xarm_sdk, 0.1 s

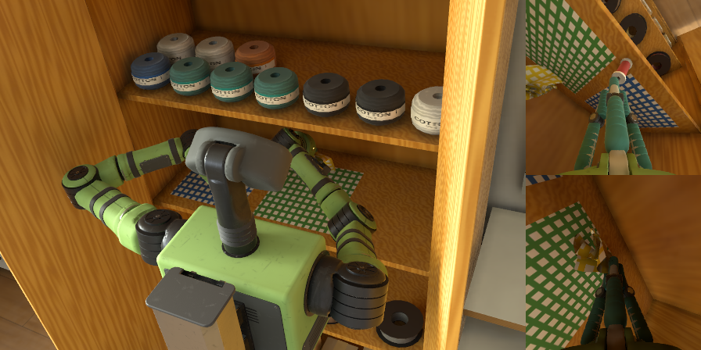R 648 137 123, 76 6 -64, 64 6 77, 4. L 448 283 92, 38 -15 -91, -87 28 -40, 18. Camera -535 -449 1073, 67 43 -61, 45 -88 -13
right.set_servo_cartesian([647.8, 137.0, 123.3, 130.0, 0.4, 95.0])
right.set_gripper_position(35)
left.set_servo_cartesian([447.9, 282.5, 92.5, -156.1, -1.3, -108.7])
left.set_gripper_position(150)

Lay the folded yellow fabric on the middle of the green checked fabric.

right.set_servo_cartesian([650.5, 136.4, 94.6, 129.0, 0.2, 94.9])
right.set_gripper_position(0)
left.set_servo_cartesian([448.2, 282.5, 92.4, -156.1, -1.3, -108.7])
